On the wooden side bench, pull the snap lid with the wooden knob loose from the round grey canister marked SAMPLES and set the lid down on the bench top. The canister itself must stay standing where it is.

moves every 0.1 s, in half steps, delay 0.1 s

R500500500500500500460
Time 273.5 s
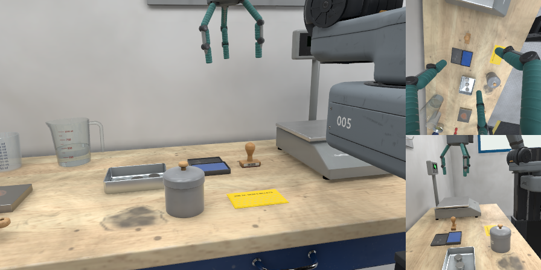C514 R518498443508600506590495457128e542414389

R495504489503498502460
R489512470508494506460
R479522443513492506460
R470530418514490508460
R463534403516488509462
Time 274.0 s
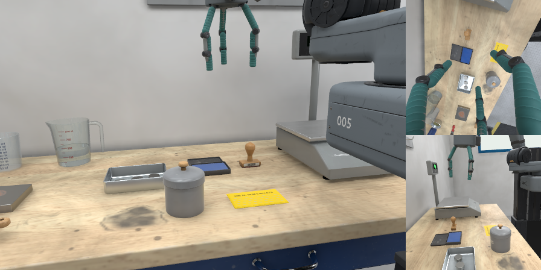C514 R514502435504599513592501461103e544412382

R464536401516488509500
R464540401516488509500
R464542401516488509500e520500443
R470534418513490506500e516502470
R481524447507494505500e511502495
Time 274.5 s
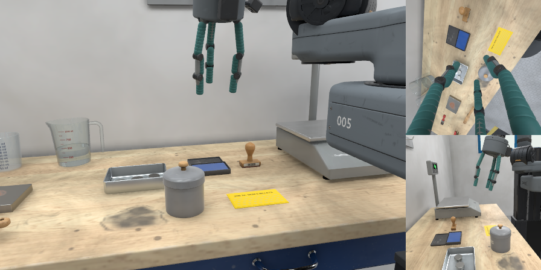C514 R504513409494595530595514474069e550409361

R489518470e508500523
R491518474500498503500e506498536
R490516473503496502500e501498530
R489516470503496502500e493500520
R487518466503498502500e488500514
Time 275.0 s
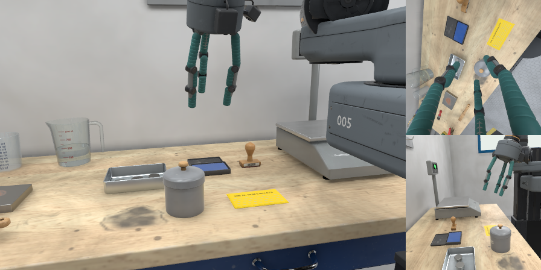C514 R501517400491593535596518478069e551409365

R482530456505496503500e468504507
R476542444509492504500e444508492
R469552439512490504500e424516476
R465564446514490505500e416534456
R468568465513492506500e427548454
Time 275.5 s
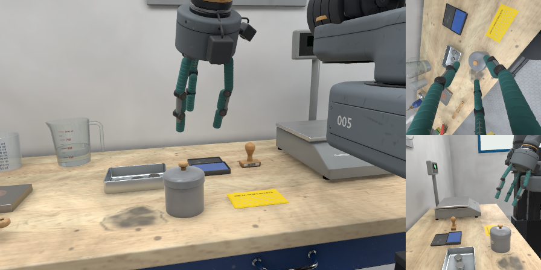C514 R494527388485589544596523486069e539411364

R481552489511492505500e454544465
R492530504507494505500
R498512506
R499502502
R498498499500500500500
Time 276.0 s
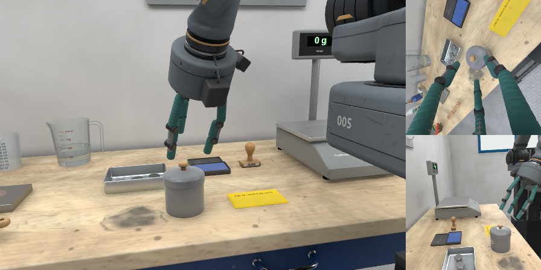C514 R490537386480584550596527493069e527420356

R500500500
hold
hold
R499512512500498500460
R497526522
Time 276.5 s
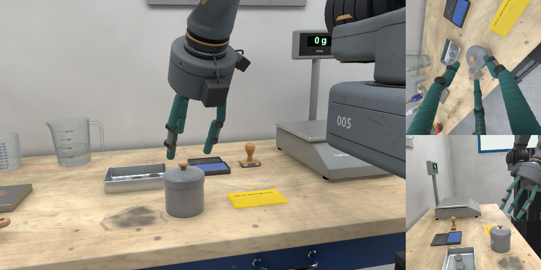C514 R490537386480584550596527493069e527420356

R494540533499500502500
R493546534e471536516
R494542530e465534515
R492534521e468528511
R494524513e475520507
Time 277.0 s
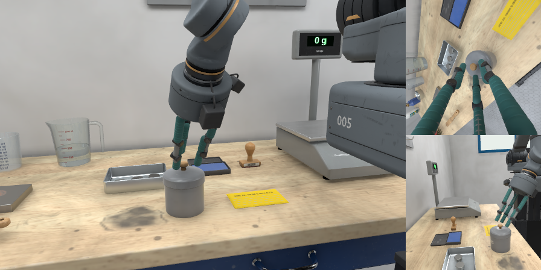C514 R489548394480584550596527493033e520428359

R497514508e482510505
R499506504
hold
R499506504
R499506504501500498490
R499506504501500498490
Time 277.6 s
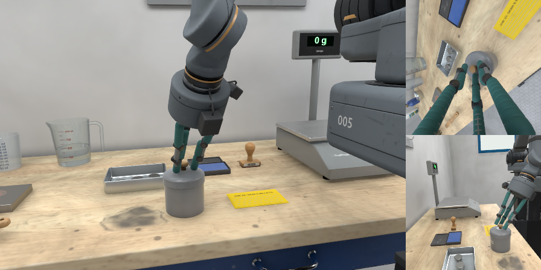C514 R488550395479584549596528494029e516430361

R499506504500500500490
R499506504500500500490
R499504504500500500490
R499504504501500498490
R499504504501500498490
